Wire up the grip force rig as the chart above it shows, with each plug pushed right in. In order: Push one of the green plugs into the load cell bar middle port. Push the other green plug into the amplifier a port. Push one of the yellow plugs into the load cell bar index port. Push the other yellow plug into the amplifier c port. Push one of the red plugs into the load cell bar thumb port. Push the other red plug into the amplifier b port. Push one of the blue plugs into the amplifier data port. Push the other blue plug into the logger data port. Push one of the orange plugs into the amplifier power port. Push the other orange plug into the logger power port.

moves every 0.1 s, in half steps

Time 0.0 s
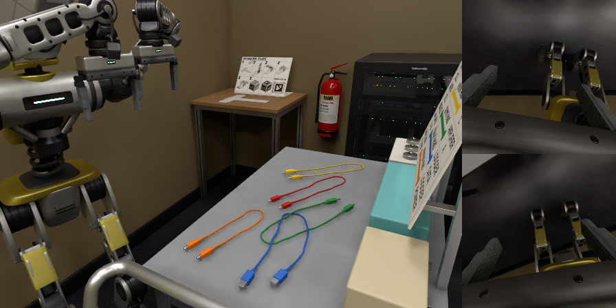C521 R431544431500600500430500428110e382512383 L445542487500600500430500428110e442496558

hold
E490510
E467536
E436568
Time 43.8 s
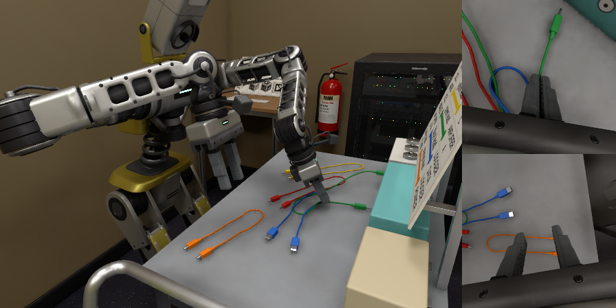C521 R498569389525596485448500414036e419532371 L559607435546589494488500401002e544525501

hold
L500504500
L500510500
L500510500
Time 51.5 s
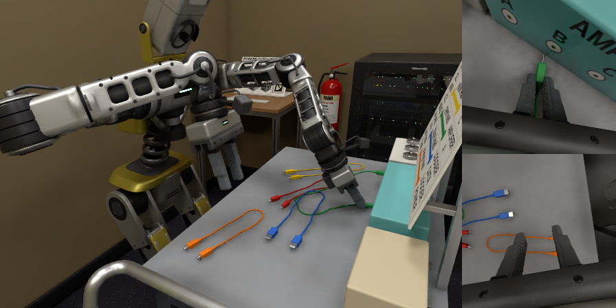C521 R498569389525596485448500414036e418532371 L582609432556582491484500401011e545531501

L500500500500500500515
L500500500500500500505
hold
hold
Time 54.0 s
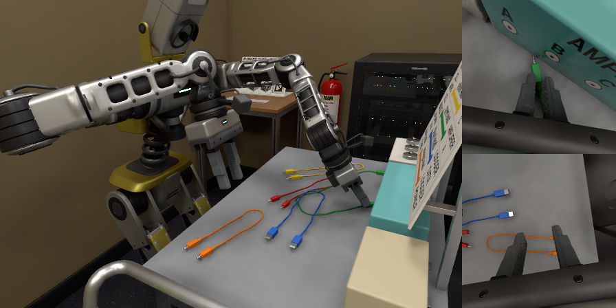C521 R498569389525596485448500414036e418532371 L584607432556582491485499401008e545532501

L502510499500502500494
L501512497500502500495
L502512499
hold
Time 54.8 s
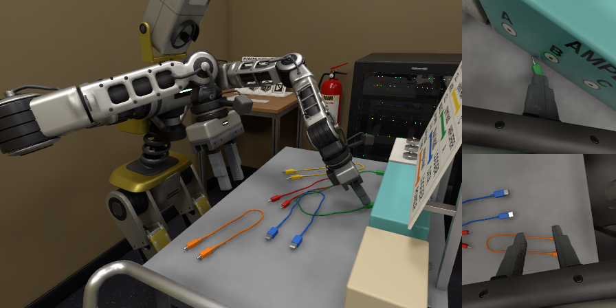C521 R498569388525596485448500414036e418532371 L584606432556582491484500401013e546531502

L496482500
hold
L500498500
hold
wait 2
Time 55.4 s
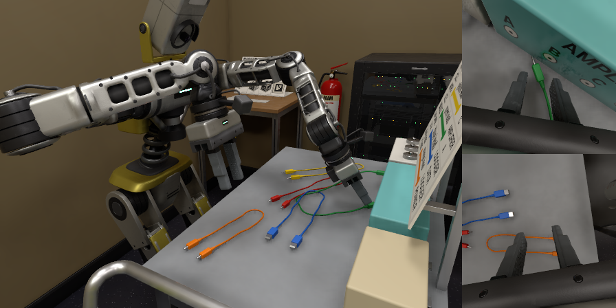C521 R498569389525596485448500414036e418532371 L584604432556582491484500401032e546530502

L502500499
L506502499
L506504499500498500500
L506506499
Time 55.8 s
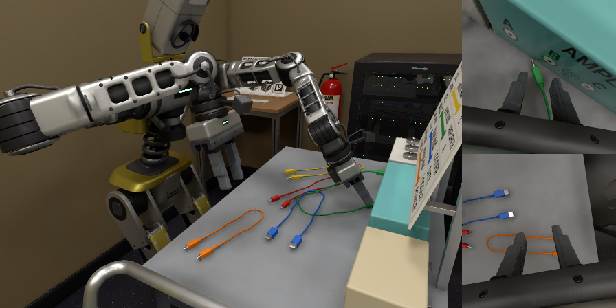C521 R498569389525596485448500414036e418532371 L585605432556582491485500401032e546530502

L508508498500498500500e496502493
L506510499
L503510501
L501510502
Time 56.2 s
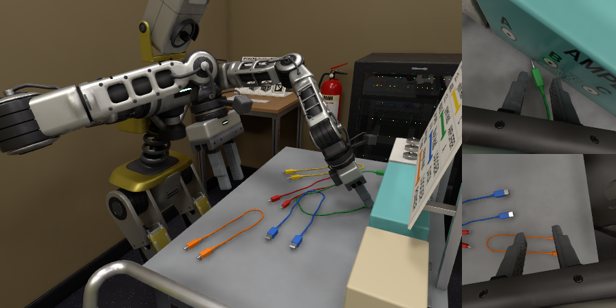C521 R498569389525596485448500414036e418532371 L586607432556583492486500401032e545531501

L500508500
L500508500
L500506500
hold
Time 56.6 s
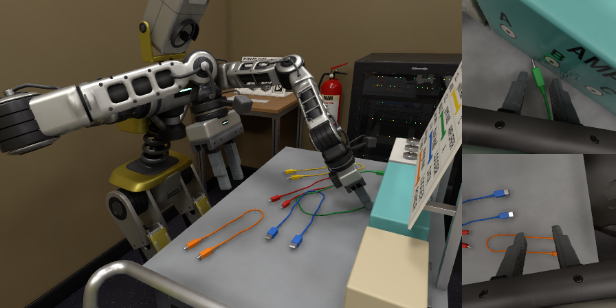C521 R498569389525596485448500414036e418532371 L586608432556582492486500401032e545532501

L498502501
hold
L500500500
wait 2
L500502500
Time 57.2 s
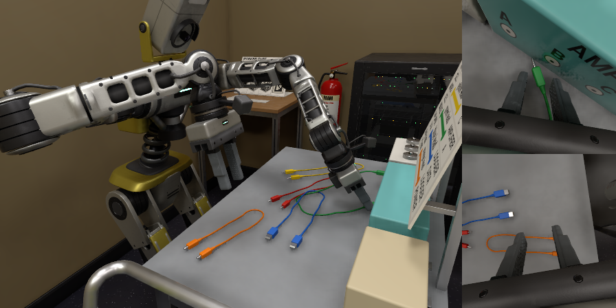C521 R498569389525596485448500414036e418532371 L586608432556582492486500401032e545532501

L502504499500500500497
L502502499500500500508
L500500500500500500497
L500500500
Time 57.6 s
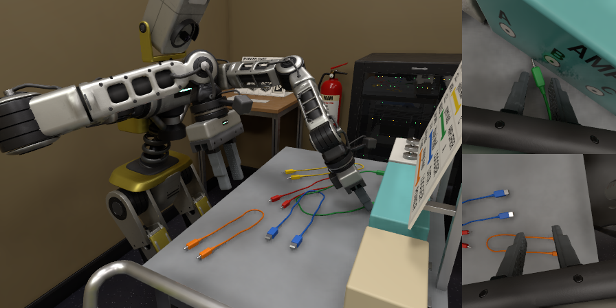C521 R498569389525596485448500414036e418532371 L586609432556582492486500401026e545533501

hold
L500500500500500500497
hold
L500500500500500500497
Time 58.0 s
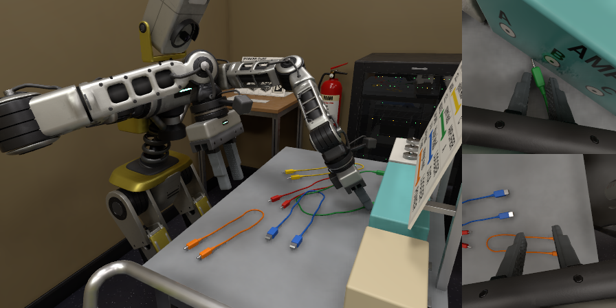C521 R498569389525596485448500414036e418532371 L586609432556582492486500401020e545533501

hold
L500500500500500500497
hold
L502504499500500500497
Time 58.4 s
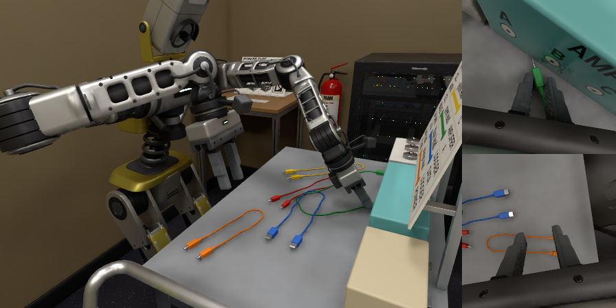C521 R498569389525596485448500414036e418532371 L586608432556582492486500401017e545533501

hold
L502504499
L500504500
L497504502
L495504503
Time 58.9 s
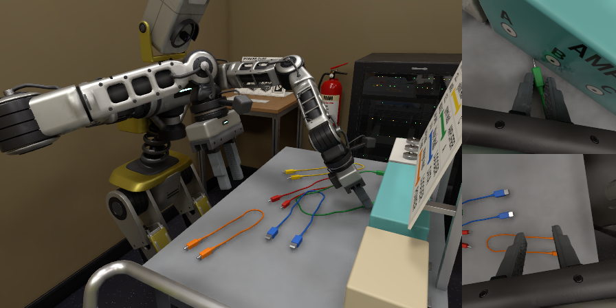C521 R498569389525596485448500414036e418532371 L585608432556582492486500401016e545532501

L495504503
L495502503
L495502503501500502497
L495500503501500502496
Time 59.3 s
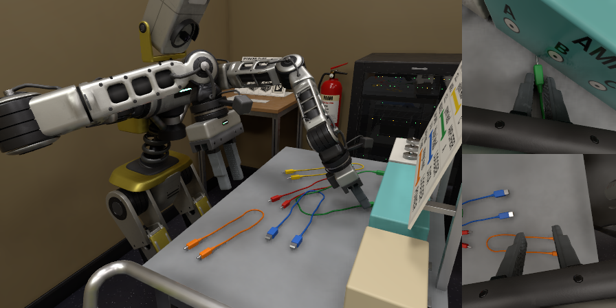C521 R498569389525596485448500414036e418532371 L584609433556582492486500401015e546532501

L497500502500500500508
L498500501498500501508
hold
hold
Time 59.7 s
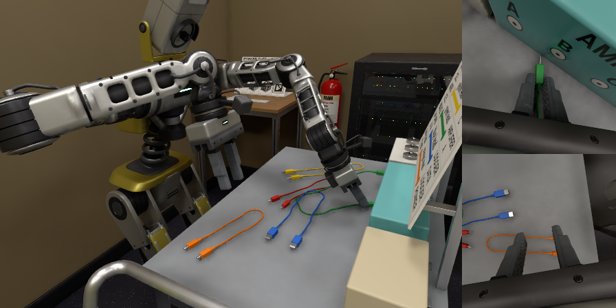C521 R498569389525596485448500414036e418532371 L583609433555583492487499401013e546532502

hold
hold
hold
L498500501500502500490
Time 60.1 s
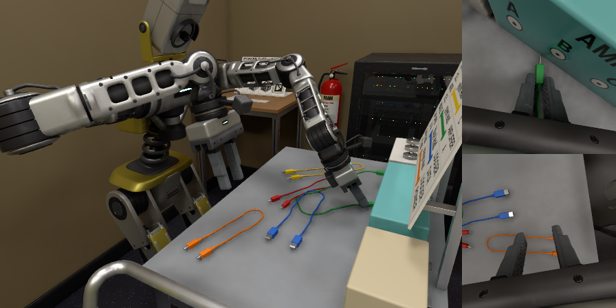C521 R498569389525596485448500414036e418532371 L583609433555583492487499401013e546532502

L495500503
L497500499499500498494
L500502500500500500495
L500500500500500500495
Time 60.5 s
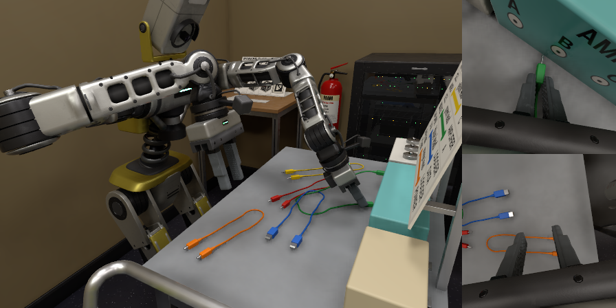C521 R498569389525596485448500414036e418532371 L583609433556583492486499401011e546531502

hold
hold
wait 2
L497496502
L491492505
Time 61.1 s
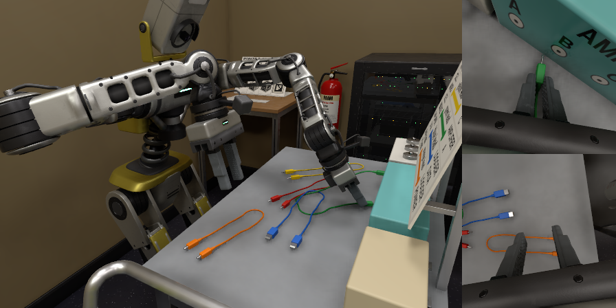C521 R498569389525596485448500414036e418532371 L582608434556583492486499401011e546531502

L487486510500502500500
L485484514500504500500
L493484519502512499500e507474524
L500484523503518501500
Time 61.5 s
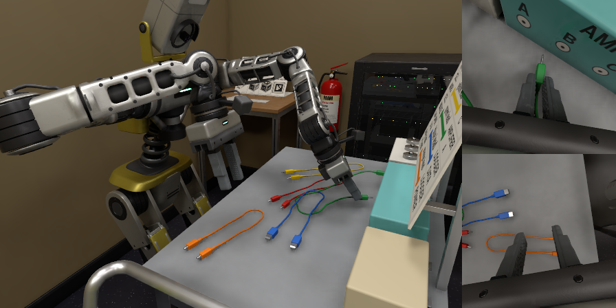C521 R498569389525596485448500414036e418532371 L580605437556582488480500402011e547527506

L506486529501522502500
L506488529500524500500e521490558
L508490528500526500500
L509490527500526500500e519500559
